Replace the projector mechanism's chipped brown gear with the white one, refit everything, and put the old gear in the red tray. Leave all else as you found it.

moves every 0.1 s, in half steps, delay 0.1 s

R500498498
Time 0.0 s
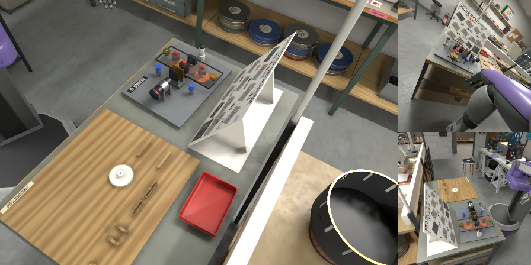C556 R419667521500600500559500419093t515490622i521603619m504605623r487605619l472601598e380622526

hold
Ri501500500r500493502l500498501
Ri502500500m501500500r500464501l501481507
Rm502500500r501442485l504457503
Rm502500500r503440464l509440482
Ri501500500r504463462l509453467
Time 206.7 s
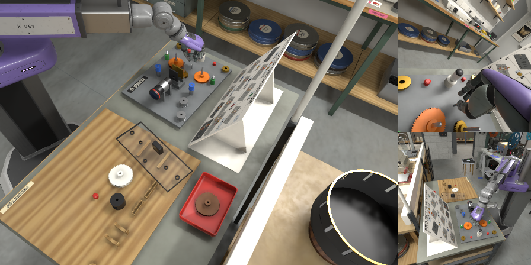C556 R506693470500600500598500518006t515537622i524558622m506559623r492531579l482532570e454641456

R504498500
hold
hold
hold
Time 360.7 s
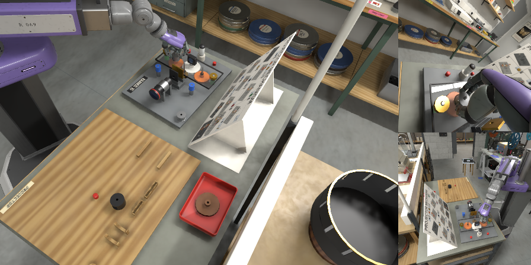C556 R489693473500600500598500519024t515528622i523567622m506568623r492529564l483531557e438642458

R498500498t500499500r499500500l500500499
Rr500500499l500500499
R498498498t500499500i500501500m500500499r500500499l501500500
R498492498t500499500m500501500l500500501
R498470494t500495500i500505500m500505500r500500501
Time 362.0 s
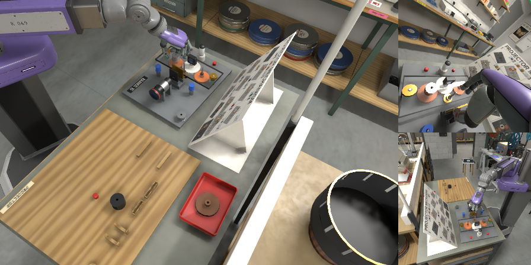C556 R491676451500600500598500519043t516519622i524577623m506576623r491531575l482531568e439628440

R517498384r500500502l500501502
R513506387
R511518389
R510534397
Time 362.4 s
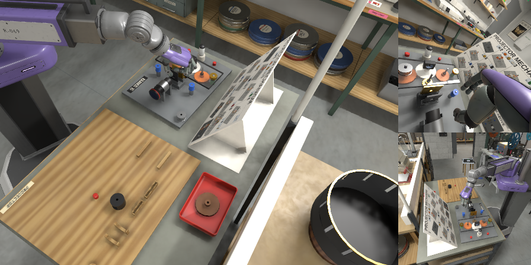C556 R495676429500600501598500519043t515519622i524576623m506576623r491531578l482532570e443627422

R509548405
R506562427
R504570450
R502562470
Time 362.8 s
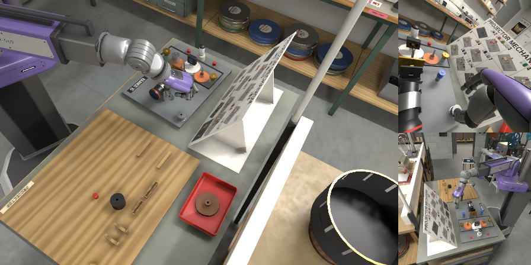C556 R497685410500600501598500519043t515519622i524576623m506576623r491531579l482532570e445635407

R499546484
R498522494
R496508498
R498498498
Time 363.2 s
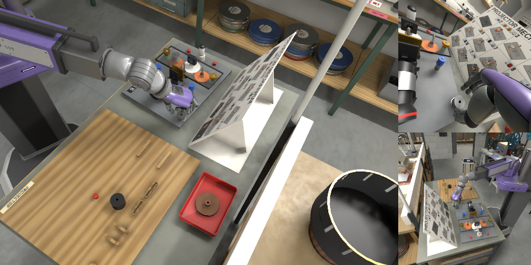C556 R497695406500600500598500519043t515519622i524576623m506576623r491531579l482532570e446643403

hold
hold
hold
R502510496
R504520494t500502500i500498500m500498500
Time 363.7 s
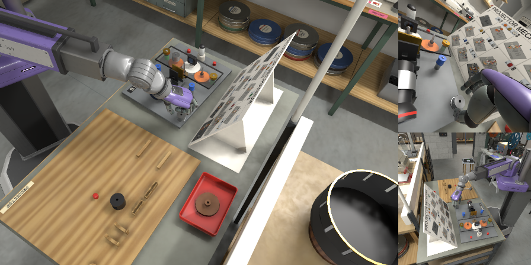C556 R497695406500600500598500519043t515519622i524576623m506576623r491531579l482532570e446643403

R502526494t500505500i500495500m500495500
R500522498t500509500i500492500m500492500
R498516500t500505500i500495500m500495500
R498506500t500504500i500495500m500495500
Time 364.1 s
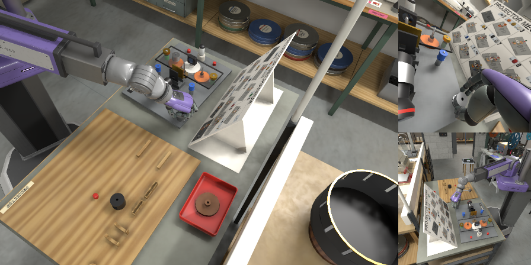C556 R498700405500600500598500519030t515525622i524570623m506570623r491531579l482532570e447647403

Ri500499500m500499500r500500499
Rt501507498i500497499m500497499r500500498l501500499
Rt501513496i499494499m500494498r500499496l502499496
R498494498t501515495i499493498m500493497r500499496
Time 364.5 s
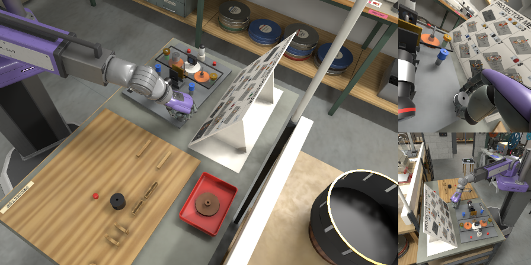C556 R498701405500600500598500519026t515527622i524568623m506568623r491531578l482532570e447648403

R498482498t501513496i499493499r500499496l502499496
R498470498t501513496i499492498m500491497r500499496l501499496
R498462498i499492499r500499496l501499496
R498462498m500492498r500499496l501499496
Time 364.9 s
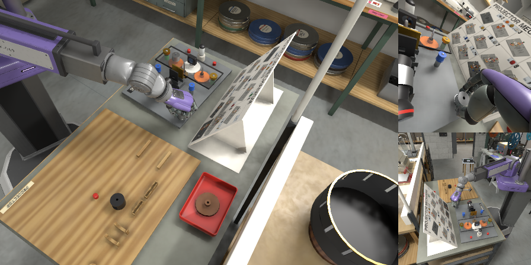C556 R498697405500600500598500519024t515528622i524567623m506568622r492530573l483531564e447645402

R498472498t501514496r500499496l501500496
R498488498r500499496
Rr500499496
Rr500499496l500501498
hold
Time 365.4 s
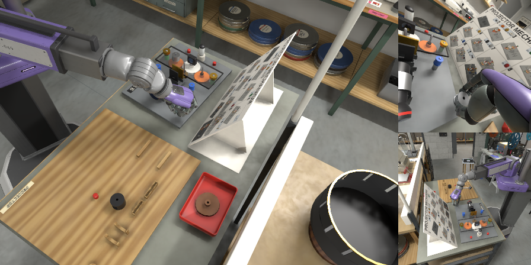C556 R498693405500600500598500519024t515528622i524567623m506568623r492528568l484530558e447641402

R498488502r500500496
R498470506
R506452526
R516444553
R526450580
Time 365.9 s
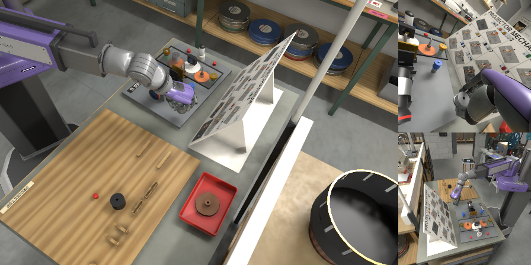C556 R498688406500600500598500519024t515528622i524567623m506568623r492528565l483531557e447638404

R529466594
R532482604
R531492610
R531496612
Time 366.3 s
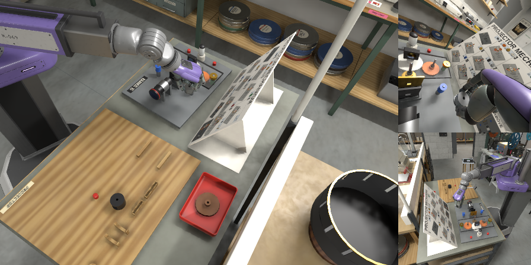C556 R504682424500600500598500519024t515528622i524567623m506568623r492528565l483531557e452632418

R530498606
R530498600
R531498594
R526502572
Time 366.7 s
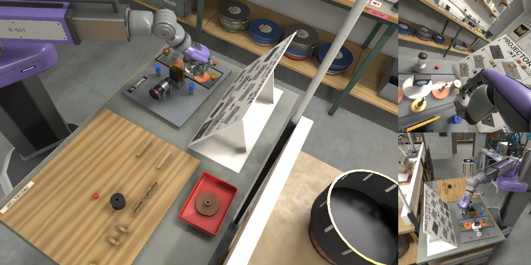C556 R511681445500600500598500518024t515528622i524567623m506568623r492528565l483531557e459632435

R518510547
R508514523
R502510506
R500504498
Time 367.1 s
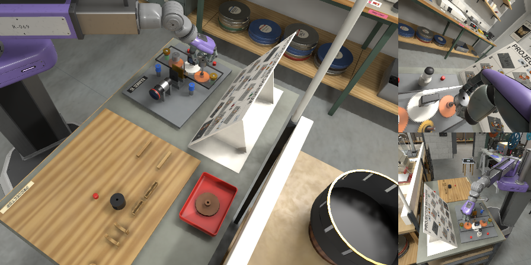C556 R515683456500600500598500519024t515528622i524567623m506568623r492528565l483531557e463633444

hold
R500500498
hold
hold
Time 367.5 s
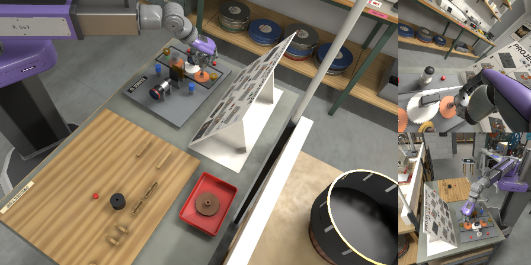C556 R516684456500600500598500519024t515528622i524567623m506568623r492528565l483531557e463634444

hold
R498500498
R498504498
R498506498
R498504498
R498504500
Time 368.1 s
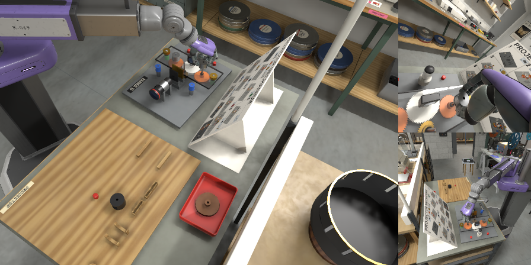C556 R516685455500600500598500519024t515528622i524567623m506568623r492528565l483531557e464635444

R498506500
R498508498
R498506498
R498502498
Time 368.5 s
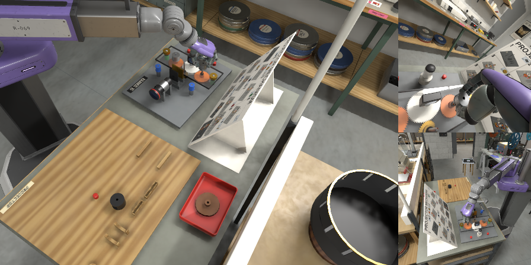C556 R516687455500600500598500519024t515528622i524567623m506568623r492528565l483531557e463636444

hold
R498498498t502513496r500501498
hold
hold
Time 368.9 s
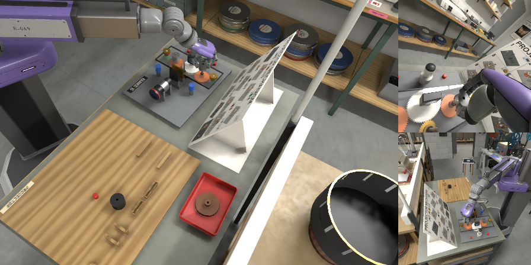C556 R515687455500600500598500519024t515528622i524567623m506568623r492528565l483531557e463637444

R498512498
R498524498
R498530500
R498528500
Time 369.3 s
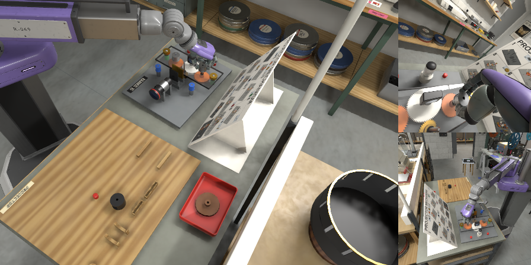C556 R516690455500600500598500519024t516528622i524567623m506567623r492529565l483531557e463639444

R498518500
hold
hold
R498500500t501510497i499495499m500494498
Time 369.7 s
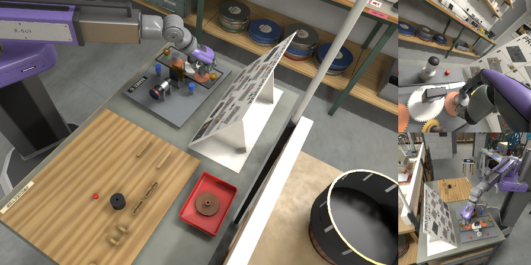C556 R515694455500600500598500519025t516527622i524567623m506567623r492529565l483531557e463642444

R498502500t500503499i500498499m500498499r500500499
Rt500499500i500501500m500501500r500500501l501500500
Rr499500500l499500500
R498498498i500501500m500501500r500500499l499500500
R498490498t500499500i500501500m500501500r500500499l500500501
R494468494500502500500t500497500i500503500m500503500l501500500
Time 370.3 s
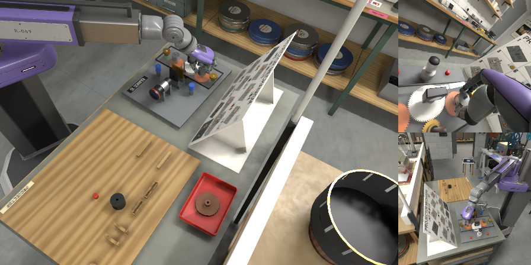C556 R515694455500600500598500519028t515526622i524568623m506569623r492529565l482531556e463642444

R487444487500504500500t500493500i500507500m500506500r500500503l501500504
R479428464500508500500i500507500m500506500r499501506l500500504
R469428440500510500500t500499500i500501500m500501500l500500509
R463444415500510500500t500499500i500502500m500501500l500500505
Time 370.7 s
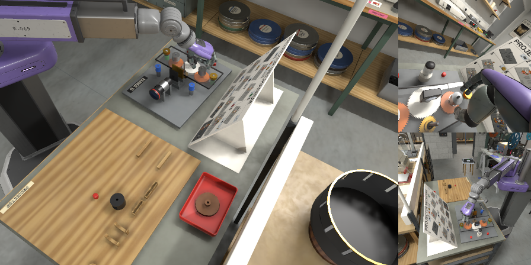C556 R513685453500600500599500516039t515520622i524575623m506575623r492529568l483531559e461635442

R456462399500508500500t500496500i500504500m500504500r500501503l500501507
R451480389500508500500t500494500i500507500m500507500r500501503l500501506
R445492390500508500500m500505500r500501503l500501506
R445498390498508502500r500501503l500501502
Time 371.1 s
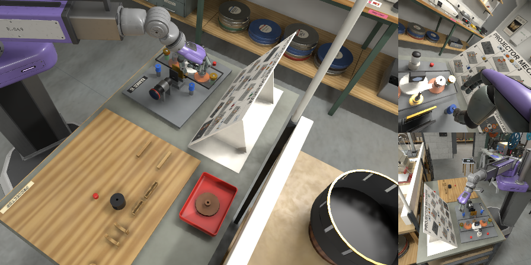C556 R505677434500600500600500510047t515517622i524579623m506579623r492531574l482531567e452628428

R445500390498508502500r500500502l500501502
R447500390498508500500l500501502
R447502392500506500500
R447502390500506500500
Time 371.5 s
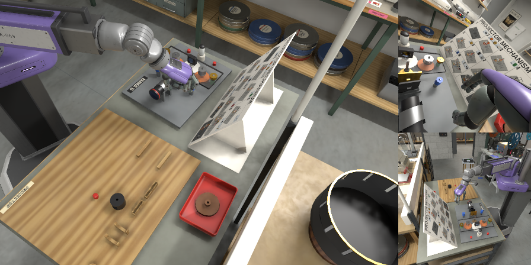C556 R495677413500600500600500504051t515515622i524581623m506581623r492531578l482532570e442628412

R449500388500508502500
R453498385498508500500
R455498387498508500500
R453494387498506500500
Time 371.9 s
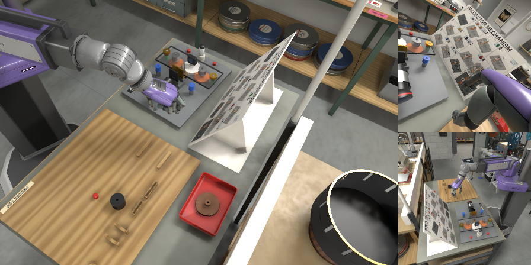C556 R485678391500600501600500500052t515515622i524581623m506581623r492531578l482532570e433629396

R451492389498508502500
R450494394498508502500
R448500394500508500500
R447502392500506500500
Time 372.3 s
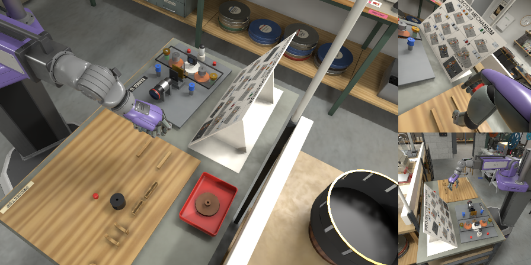C556 R476677370500600500600500495052t515515622i524581623m506581623r492531578l482532570e426628380

R449502390498508500500
R451504391498508500500
R450510396498508500500
R454520399500508502500
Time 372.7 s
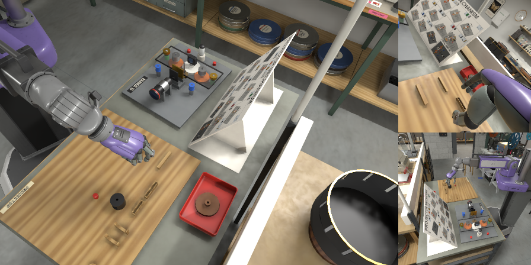C556 R466678349500600500600500490052t515515622i524581623m506581623r492531578l482532570e418629363

R459532407500510502500
R466552424498508500500
R472566444498508500500
R481562467498506500500
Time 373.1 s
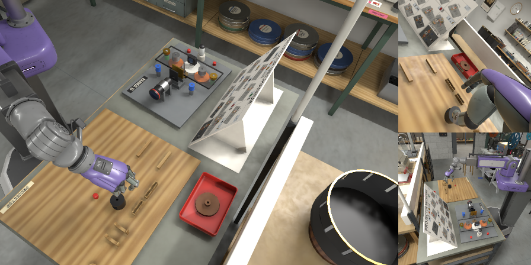C556 R458684331500600501599500485052t515515622i524581623m506581623r492531578l482532570e412634349

R491546483
R496524496498502500500
hold
R496500502
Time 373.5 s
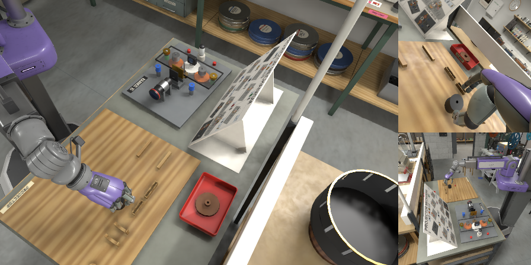C556 R456694326500600500598500482052t515515622i524581623m506581623r492531578l482532570e411642346

hold
hold
hold
R498510502
R498520504t500501500i500499500m500498500
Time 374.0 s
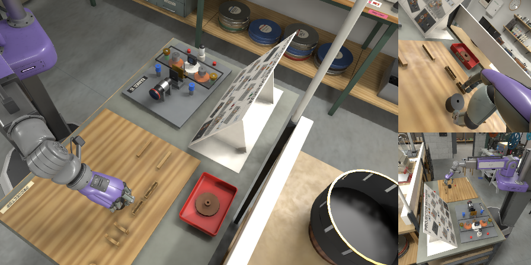C556 R455694326500600500598500482052t515515622i524581623m506581623r492531578l482532570e410642346

R496526504t500505500i500495500m500495500
R496522502t500508500i500492500m500495500
R496514500t500508500i500495500m500495500
Ri500495500m500495500
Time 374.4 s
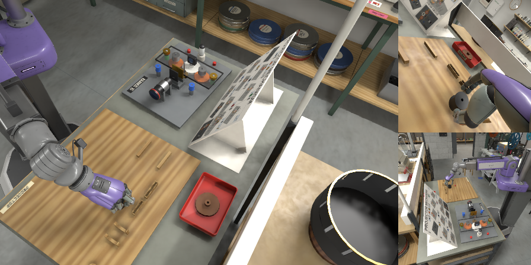C556 R455699327500600500598500482043t515519622i524577623m506577623r492531578l482532570e410646347

Rt500496500i500498500m500498500
R498498500t500503499i499494500m500495499r500499498l501500499
Rt501510497i499492499m500492498r500499496l501499496
R498496500t501515496i499490498m500491497l502499496
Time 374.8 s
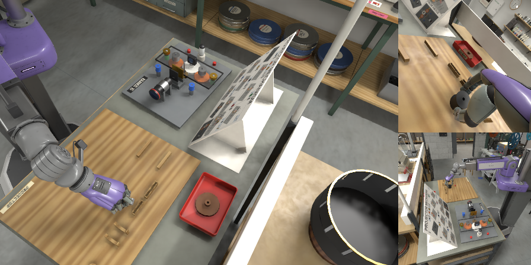C556 R455700327500600500598500482037t515520622i524572623m506573623r492531578l482532570e410647347

R496484500t501515497i499490499m500491498r500499496l502499496
R496470500i499491499r500499496l502500496
R496460500r500499496l501499496
R498460500t500512497i499493498m500494498r500499496l501499496
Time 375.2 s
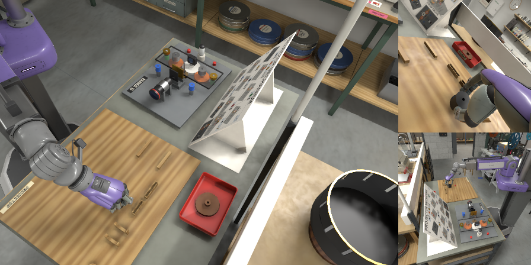C556 R455697327500600500598500482034t516521622i524569623m507570623r492530573l484531564e410645347

R498472500t500509498i500495499m500496499r500499496l500499496
Rt500506498i500497499m500497499r500499496
Rt500505499m500498500r500500496l500501499
Rl500501501
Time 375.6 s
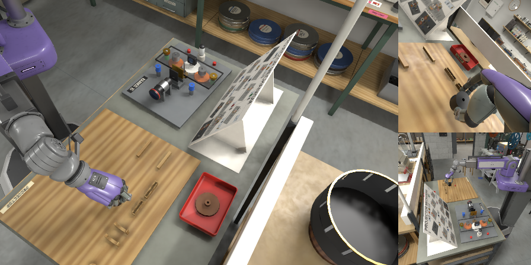C556 R455692327500600500598500482034t515521622i524569623m507571623r492528569l484530559e410640347

Rt501511498i499495500m499495499
R498486502t502516496i499493499m499492497r500501498
R498466504i499492499r500500497l501500499
R504442520t501512498m500493498
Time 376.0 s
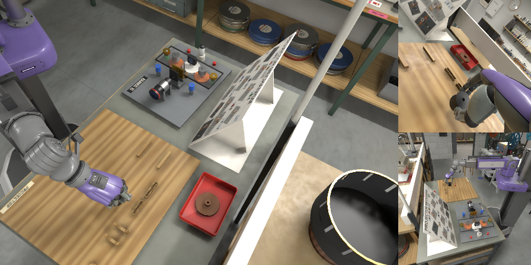C556 R455692327500600500598500482034t515521622i524570623m506570623r492529567l483531559e410640347

R511424543t501509498i499494499m500495499r500500496
R522424571500502500500t500508499i499495499m500496499r499500497
R529440594t500506499i500496499m500497499r499501499l500500502
R534464606t500505499r499501502l500500504
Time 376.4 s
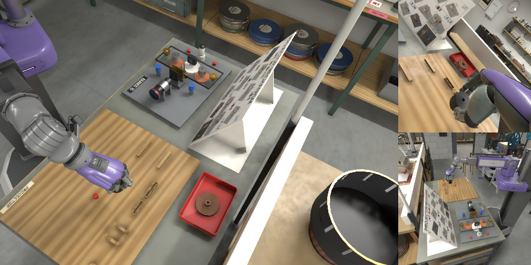C556 R457679335500600500598500481034t515521622i524569623m506570623r492529565l483531557e412630354

R537480611i500497500r500501503l500500505
R535492612t501508499i499496500r500500503l501500505
R533500614t501512498i499495499m500496499r500500499l501500502
R533502616t501509498i499496499r500500497l501501499
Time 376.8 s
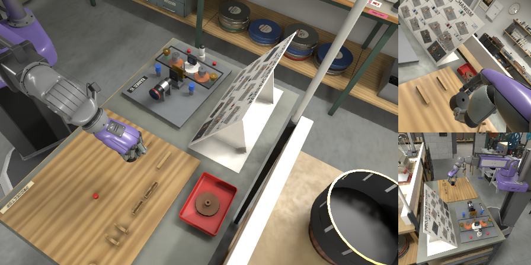C556 R465674356499600499598500481035t515520622i524569623m506570623r492530569l483530561e417626372

R533500620t501507499m500497500l501501499
R535496620t501505499r500500499l501500501
R535498616i500497499r499500501l500500503
R535500614502502500500t500504499i500497500m500498499r499500502l500500504
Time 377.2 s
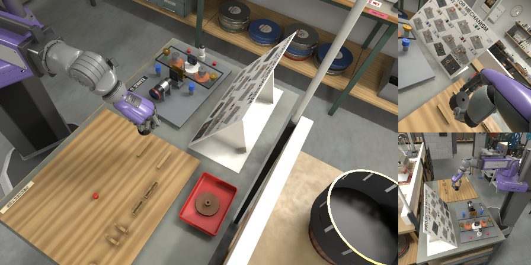C556 R472674379499600499598500481034t516520622i524569623m506570623r492530568l483531560e422626391

R533498614r499500502l500501504
R533496614t500508499i499496500m500497499r500500501
R535496616t500507499r500500499l501500501
R537498613t500505499i499497499r500500499l501500501
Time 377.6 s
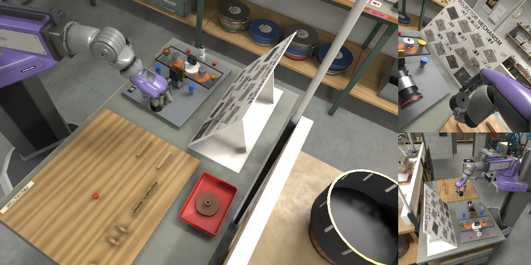C556 R480674401499600499598501479035t515520622i524569623m506570623r491530572l482531564e427626409

R535494612m500498499
R533494610t500504499r500500501l500500502
R532494608502500498500
R535498612t501510498i500496499m500496499r500500499
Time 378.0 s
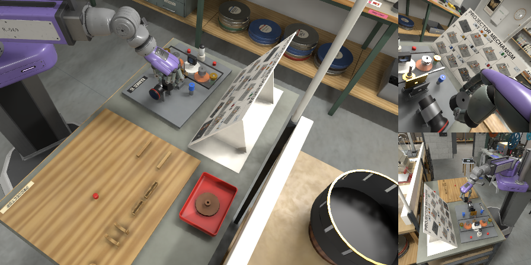C556 R487674423499600499598501479035t515520622i524569623m506570623r492530572l482531564e434626427

R533498618t501516497i499494499m500494499r500500496l501500498
R533500620t501518496i499492499m500492498r500499496l502500497
R532504608i499491499r500499496l502500496
R526512580t501514497i499491499m500492498r500499496l501500497
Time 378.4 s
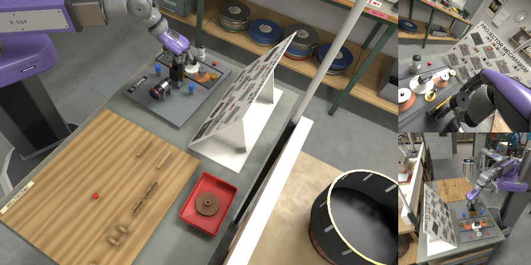C556 R494674446500600499598500479033t515522622i524570623m506570623r492530570l483531563e441626445

R514522547t501510498i499493499m500494498r500499496l501500497
R504522520t501508499i499495499m500496499r500500496
R500516504t501506499i499496499m500497499l501500500
Rt500505499r500501500l500501503
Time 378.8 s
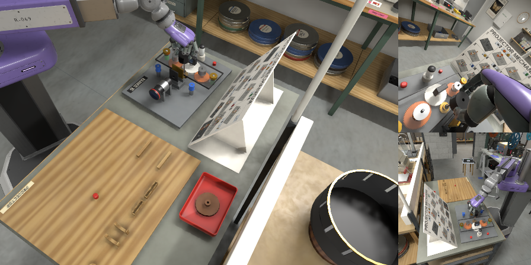C556 R498678458500600500598500479034t515521622i524569623m506570623r492528566l483530559e445629455

R498500498t500505499i500497500r499501502l500501504
Rt500504499m500498500r499501504l500501505
R498500500r499501504l500500505
Rt500504499r500500503l500500505
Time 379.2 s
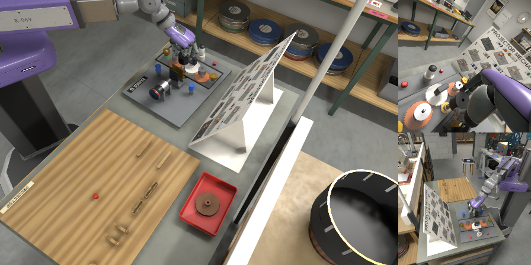C556 R498679458500600500598500479035t515520622i524569623m506570623r492530569l483531561e445629455

Ri499498499r500500502
Rt500503499r500500502l501501503
Rl501501503
Ri500498500
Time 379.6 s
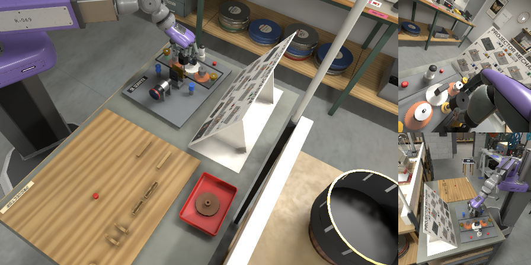C556 R498679458500600500598500479035t515519622i524569623m506570624r492530574l482531566e445630455

R500498498500502500500t501509499i500496500m500497499
R502500498t501514497i500495499m500495498r500499497l501500498
R502502498i499494499r500499496l501499496
R500504500t501509498i499495499m500496498r500499496
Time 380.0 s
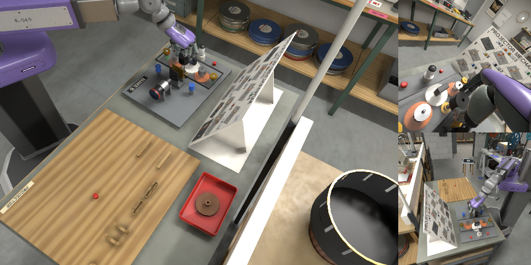C556 R499679458500600500598500479034t515520622i524569623m506570623r492530575l483531567e446630455

R500504500t500507499i499496500m500496499r500499496l501500496
R500506500t500506499m500497499r500499496l501500498
R500506498r500500497l501500500
R498508498t500505499i499497499r500501499l500500502
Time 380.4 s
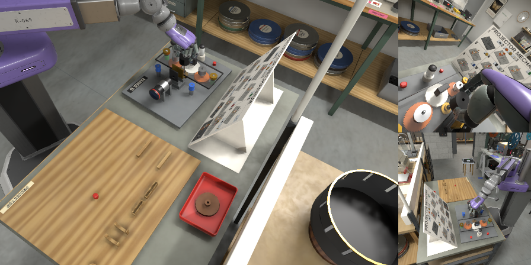C556 R499680458500600500598500479034t515520622i524569624m506570623r492529570l483531561e446631455

R498506498t500504499r500501501l500501503
R498504500i500497499m500498499r500501502l500501504
Rt500504500
Rt501510498i500496499m500496499
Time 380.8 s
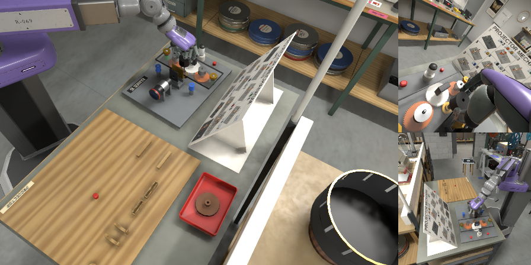C556 R499682458500600500598500479035t515520622i524569623m506570623r492530572l483531563e446632455

R498498498t501515497i499494499m500494499r500500497l501500499
Rt502518496i499492499m500493498r500499496l501500497
R498504498t501517496r500499496l501500496
R498514500t501513497i499493499r500499496l501500496
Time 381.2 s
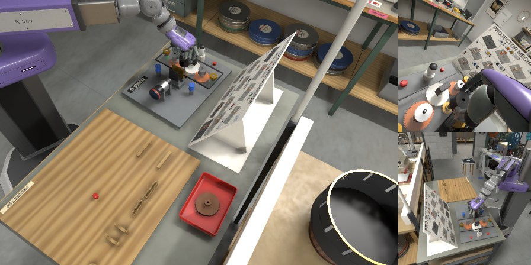C556 R499682458500600500598500479033t515521622i524569623m506570623r492530571l483531563e446632455

R498526500t501510498i499494499m500495499r500499496l501500497
R500532500t501507499i499495499m500496499r500500496
R500532498t500506499i499496499m500497499l500500501
R498526498t500505499r499501500l500500503
